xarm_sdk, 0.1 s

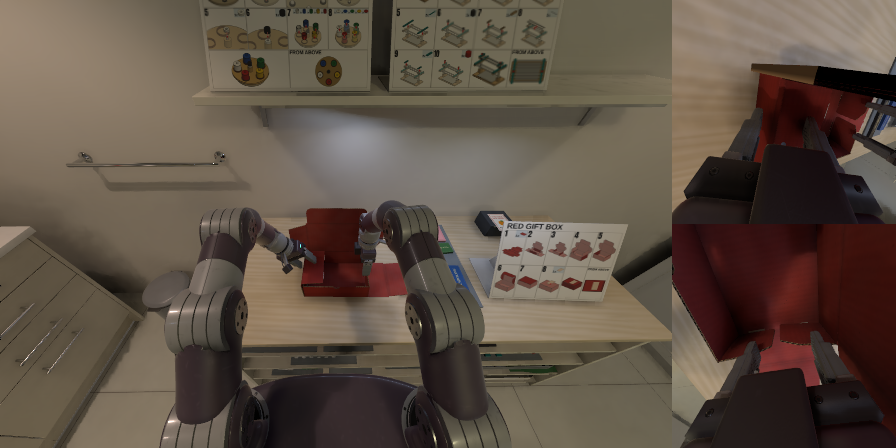R 544 -116 87, 1 -1 -100, 100 1 1, 69. L 555 111 87, 18 -48 -86, -1 -87 49, 55. Base. Camera 24 0 801, 72 -1 -69, -1 -100 0
right.set_servo_cartesian([543.6, -115.8, 87.4, 179.4, 0.3, 90.5])
right.set_gripper_position(626)
left.set_servo_cartesian([554.7, 111.5, 87.2, 150.3, -9.0, 4.7])
left.set_gripper_position(501)
base.move(0.0, 0.0, 0.0)

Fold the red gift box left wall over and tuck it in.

right.set_servo_cartesian([541.4, -116.3, 77.2, 179.8, 0.2, 90.4])
right.set_gripper_position(634)
left.set_servo_cartesian([553.6, 102.1, 77.7, 155.3, -9.3, 3.4])
left.set_gripper_position(455)
base.move(0.1, 0.0, 0.0)
